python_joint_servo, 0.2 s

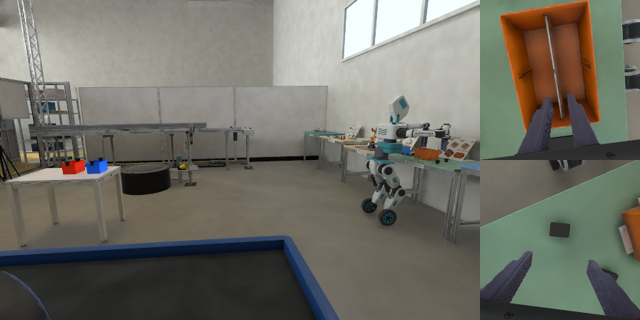R joints 93 59 -81 102 -86 101 -108, 453 -312 161, 0 0 -100, 48 88 0, 90. L joints 98 12 -88 78 -84 94 -22, 496 20 156, 1 0 -100, -100 -3 -1, 25. Torso joints 302. Base. Camera -1951 -2941 596, 5 98 -19, 100 -5 -1
right.servo_j([1.627, 1.038, -1.414, 1.782, -1.501, 1.765, -1.887])
right.gripper.move(0.090)
left.servo_j([1.703, 0.208, -1.541, 1.356, -1.463, 1.647, -0.384])
left.gripper.move(0.025)
torso.move(0.302)
base.move(0.000, 0.000, 0.000)

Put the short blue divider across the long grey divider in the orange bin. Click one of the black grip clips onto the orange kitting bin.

right.servo_j([1.596, 1.062, -1.422, 1.842, -1.516, 1.732, -1.558])
right.gripper.move(0.084)
left.servo_j([1.702, 0.354, -1.535, 1.469, -1.455, 1.662, -0.416])
left.gripper.move(0.028)
